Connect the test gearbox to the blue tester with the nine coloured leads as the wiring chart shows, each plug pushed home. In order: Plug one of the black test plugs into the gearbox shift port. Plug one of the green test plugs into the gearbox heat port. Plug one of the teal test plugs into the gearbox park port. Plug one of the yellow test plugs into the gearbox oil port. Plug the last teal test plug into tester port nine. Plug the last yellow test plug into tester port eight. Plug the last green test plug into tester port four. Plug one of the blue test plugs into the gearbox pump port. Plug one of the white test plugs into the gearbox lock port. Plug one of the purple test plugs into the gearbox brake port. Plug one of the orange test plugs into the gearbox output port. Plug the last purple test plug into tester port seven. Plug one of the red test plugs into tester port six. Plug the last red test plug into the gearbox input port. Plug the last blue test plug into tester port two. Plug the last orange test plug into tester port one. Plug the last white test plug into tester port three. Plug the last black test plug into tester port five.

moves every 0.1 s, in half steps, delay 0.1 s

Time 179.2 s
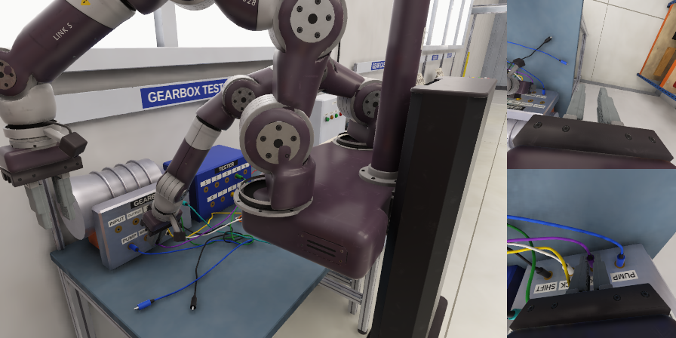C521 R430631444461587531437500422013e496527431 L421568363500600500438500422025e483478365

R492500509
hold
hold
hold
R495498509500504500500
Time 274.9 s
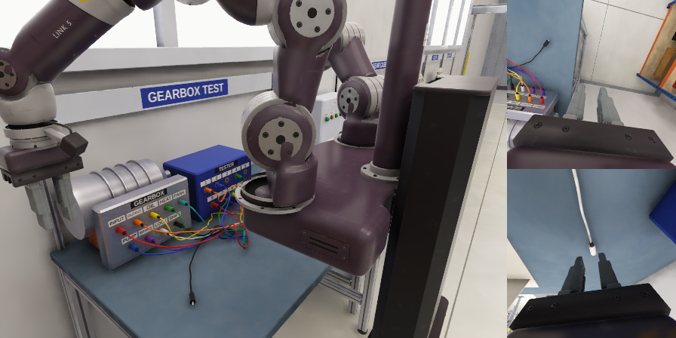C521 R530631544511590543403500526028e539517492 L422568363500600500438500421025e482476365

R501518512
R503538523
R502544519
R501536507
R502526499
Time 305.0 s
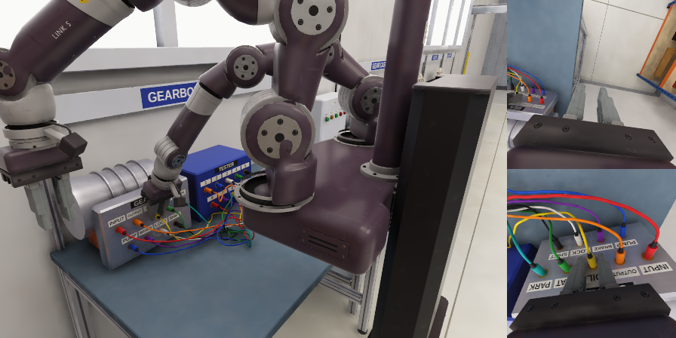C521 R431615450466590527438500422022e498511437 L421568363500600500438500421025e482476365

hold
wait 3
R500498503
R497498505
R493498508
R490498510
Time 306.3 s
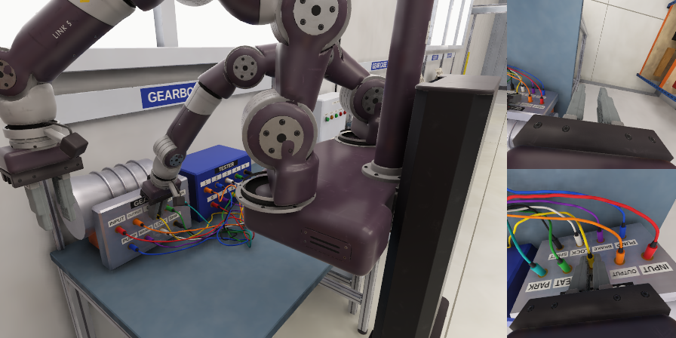C521 R431615450467591526438500422012e498512437 L422568362500600500438500421025e482476365

hold
R506498501501500502500
R504496499
hold
hold
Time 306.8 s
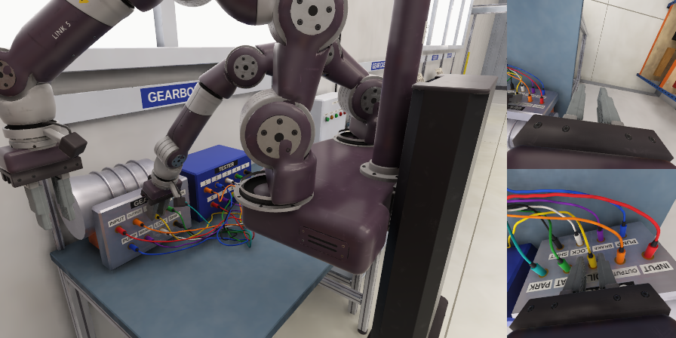C521 R431614450466590527437499422024e498511437 L421568363500600500438500422025e482476365

hold
hold
R519456488497498500500
R538414478494494499500
R555398480490494500500
R571408493484498502500
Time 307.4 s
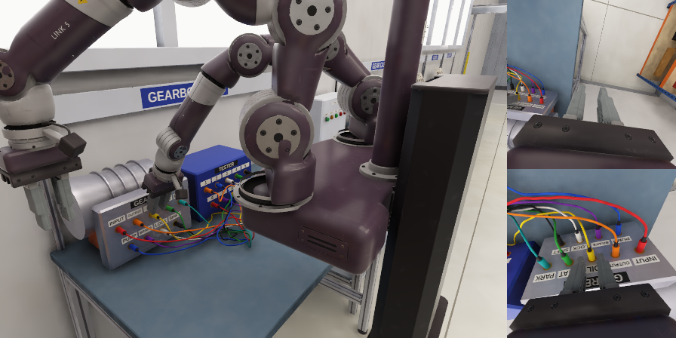C521 R434606448465590524439498421024e502502436 L421568363501600500438500422025e482476365

R582424514479504506500
R590438534477510510504
R593448547477516516500
R589456545479518519500
R561474529487514513500
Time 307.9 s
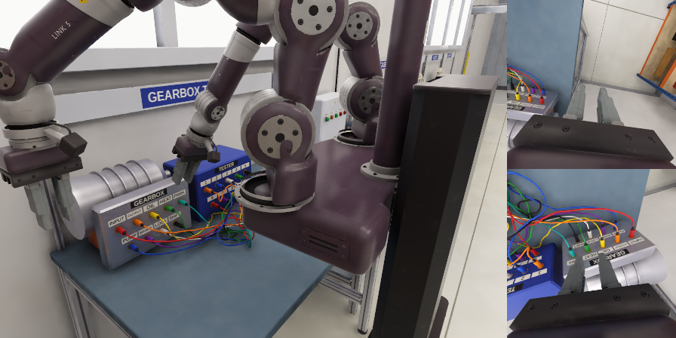C521 R457586454456589510436476427028e527478445 L421568363501600500438501421025e482476365

hold
R506500501
R500500500502500499500e504504499
Re517512499 Le497494502
R504498502
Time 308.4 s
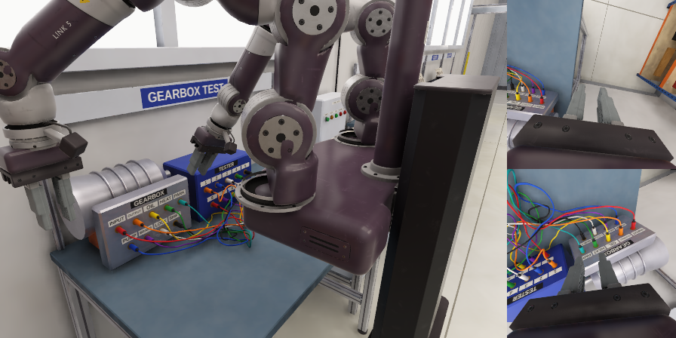C521 R461584456453588509434471431028e532479445 L421568363500600500438500421025e482476365

hold
hold
R515494509498504504505
R545480531497512512500
R574464552497520522509e592484504
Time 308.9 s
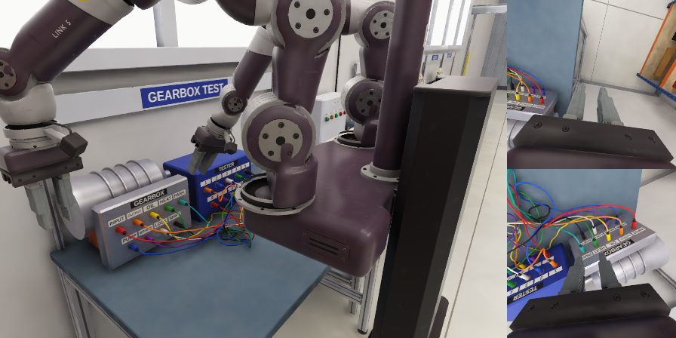C521 R463584456452587509433470432028e534479445 L421568363500600500438500421025e482476365

R591462564503526526500
R594464574510530523504
R593468580518532514500
R591472581522532506505
R591476576523532494500
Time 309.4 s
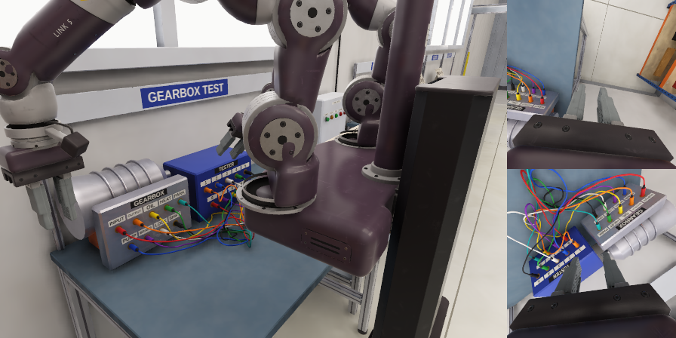C521 R486574474440575528425460447046e552468447 L422568363500600500438500421025e481476365

R587480572522532486504
R583484564518534481500
R579488558515534478500
R576490555511534476500
R576492552506534475500
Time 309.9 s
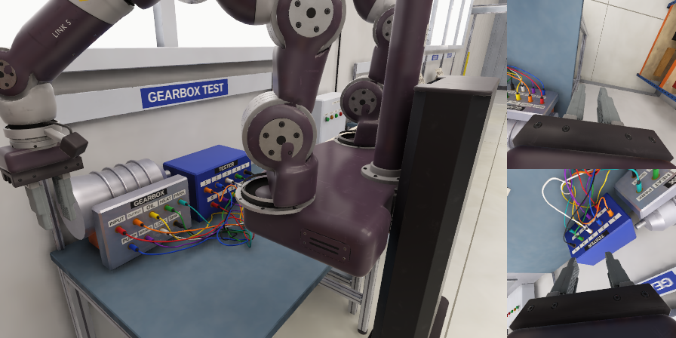C521 R507569490462576553409479465050e554461448 L422568363500600500438500421025e481476365

R576492552503534475500
R576492552500534474500
R577492549499534476500
R574492546497536477500e492494522
R574494546497536477500e496500521
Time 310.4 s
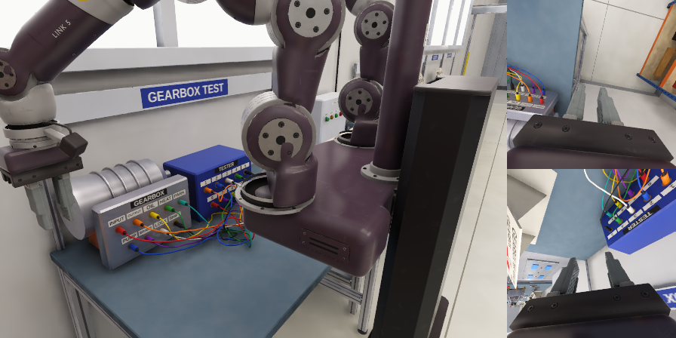C521 R527567503495581559400499493050e552457453 L421568363500600500438500421025e482476365

R573494544494536479500e499504524
R572494543492536481500
R572492543492536481500
R572494543491536479500
R573494542491536479500
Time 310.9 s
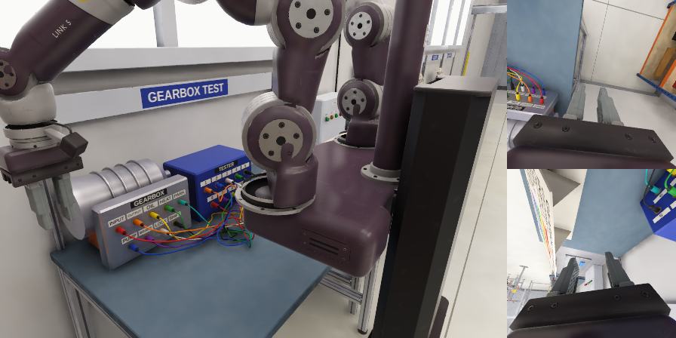C521 R543566513524582551403515520050e552457459 L422568363500600500438500421025e482476365

R575494540492534481500
R577494539492534481500
R573498534490532477500
R569510530490530475500
R564536523489526470500
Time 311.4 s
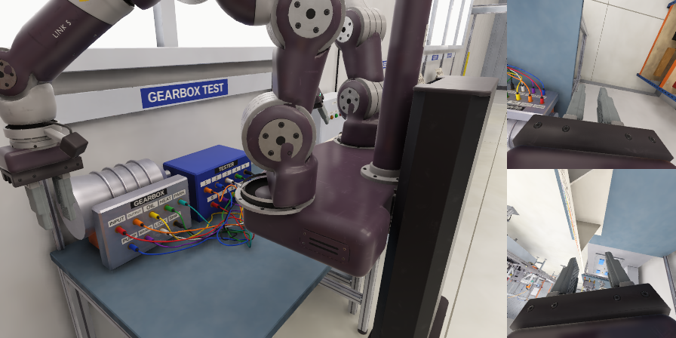C521 R564565524554579530420537547050e550463475 L422568363500600500438500421025e482476365

R554550516491520472500
R532534508495510484500
R511510501499504493500
hold
R500498497
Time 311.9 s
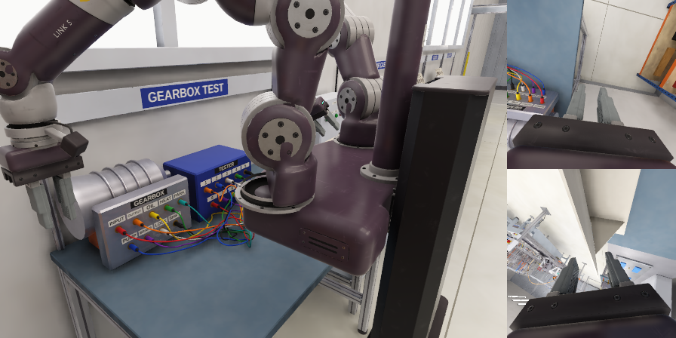C521 R573573527569570518433551554050e547471486 L421568363500600500438500422025e482476365

R504504499
R518518504
R532528508
R539534510
R539534508
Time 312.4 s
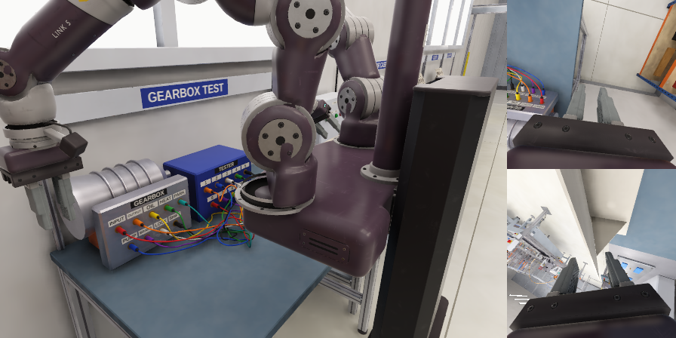C521 R577577528569570518433551554050e549474490 L421568363500600500438500421025e482476365

R539532505
R534528504
R520516502
hold
R502498499
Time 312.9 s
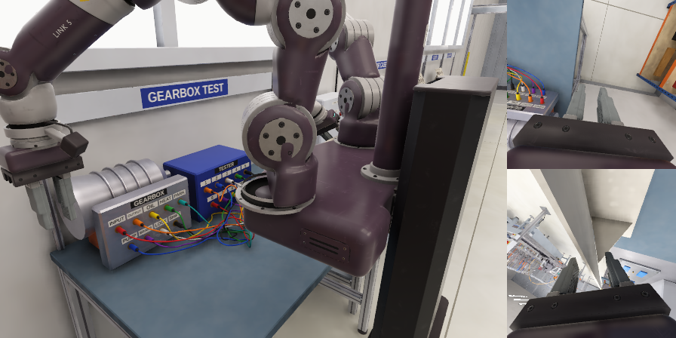C521 R584584529569570518433551554050e551478495 L422568363500600500438500421025e482476365

R500498497501500502460
R502498499501500502460
R502498499500500500460
R502498499500500500486
R502498499
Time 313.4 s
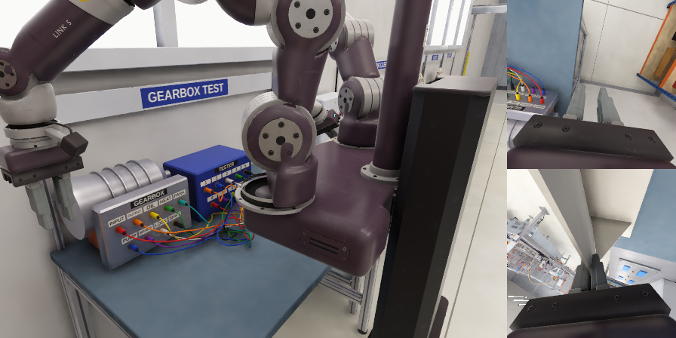C521 R584584529568571518433551554007e552478495 L422568363500600500438500421025e482476365

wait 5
R500498497
hold
hold
R485494484
R468492469
R451492457
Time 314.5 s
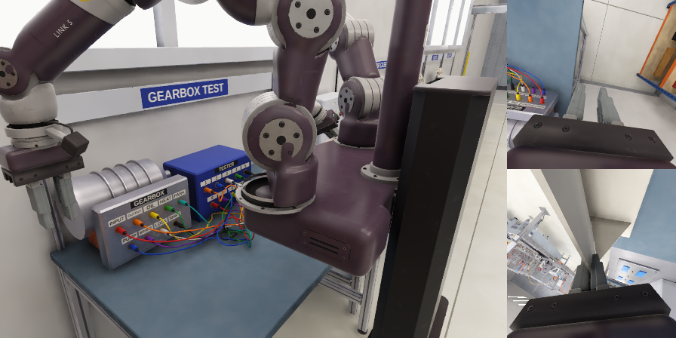C521 R581583526568571518433550554007e549477493 L422567363500600500438500421025e482476365

R443494450499498498500
R438496447
R439498449
R439498449
R439498451
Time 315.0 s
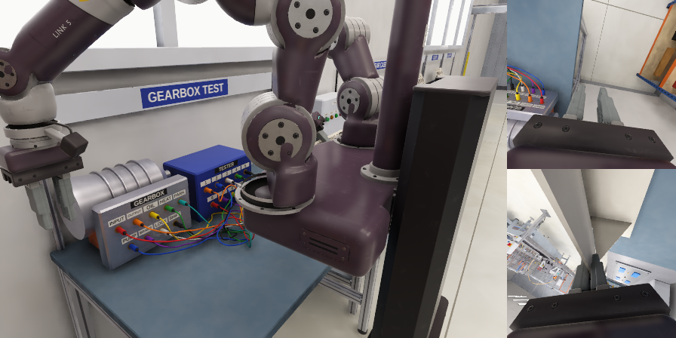C521 R565583514568571519433551554007e537476485 L421568363500600500438500421025e482476365

R435498457
R433498464
R432498475
R434498491500498500500
R437500507
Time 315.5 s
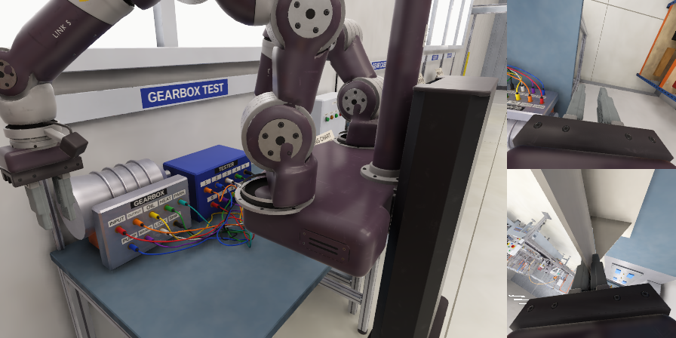C521 R549583506568571519433551554007e528477479 L421568363500600500438500421025e482476365

R441500519
R445498528
R448498534
R447498536
R450498537
